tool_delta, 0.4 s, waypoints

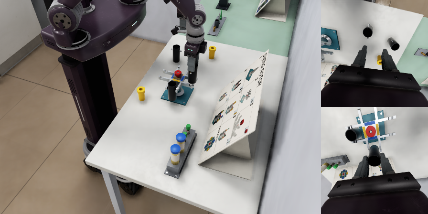R 112 734 925, 0 100 0, 40 0 92, 35. L 96 738 1219, 0 100 0, 40 0 92, 44. Base. Camera 920, -2 73 69, 100 3 0

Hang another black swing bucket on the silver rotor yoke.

R499500535501500500494 L500500500499500498500 B501500500
